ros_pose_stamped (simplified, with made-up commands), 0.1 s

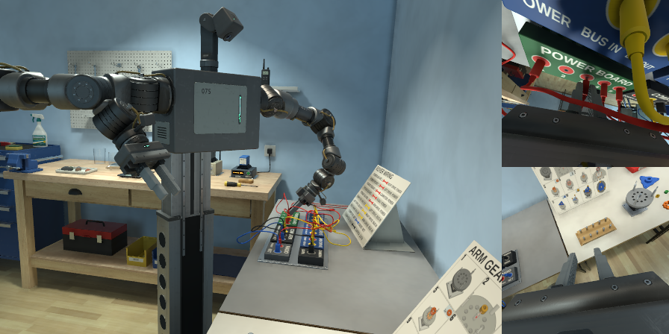R 467 -361 331, 65 30 -70, 42 -91 0, 32. L 73 427 58, -39 -55 -74, 81 -58 0, 11. Base. Camera 1151 -692 513, -76 62 -16, 63 78 3
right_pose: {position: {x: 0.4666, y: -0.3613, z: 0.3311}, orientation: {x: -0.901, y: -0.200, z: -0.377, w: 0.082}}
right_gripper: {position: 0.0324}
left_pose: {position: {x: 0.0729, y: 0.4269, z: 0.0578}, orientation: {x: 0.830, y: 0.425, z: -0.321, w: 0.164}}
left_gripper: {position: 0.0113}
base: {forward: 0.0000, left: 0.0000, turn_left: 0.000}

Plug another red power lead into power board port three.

right_pose: {position: {x: 0.4668, y: -0.3612, z: 0.3309}, orientation: {x: -0.901, y: -0.200, z: -0.377, w: 0.081}}
left_pose: {position: {x: 0.0738, y: 0.4266, z: 0.0507}, orientation: {x: 0.831, y: 0.425, z: -0.319, w: 0.165}}
left_gripper: {position: 0.0002}
